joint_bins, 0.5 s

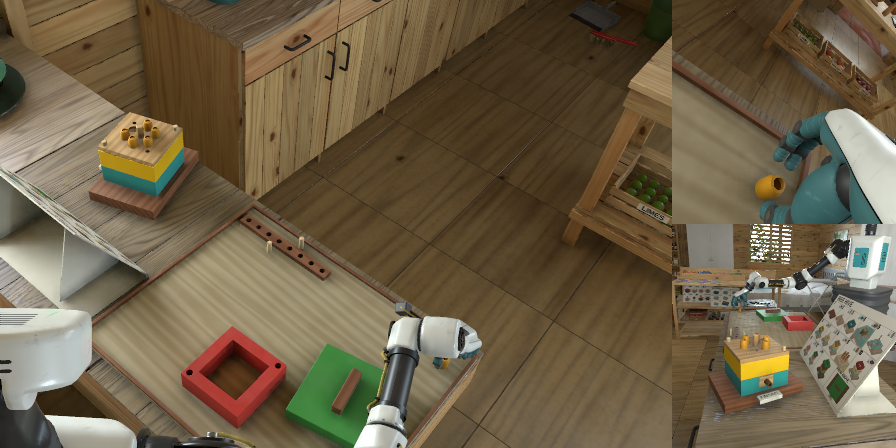R joints 20 42 68 21 -60 30, 487 -614 49, 0 0 -100, 76 -65 0, 38, tips 15 20 124, 24 73 125, 7 73 126, -10 41 66, -21 39 59. Torso joints 459. Base. Camera -333 -266 1288, 69 -6 -72, 1 -100 10

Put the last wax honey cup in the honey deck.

129 126 122 126 132 126 96 128 130 128 128 126 128 128 126 128 128 128 128 128 128 128 128 128 128 128
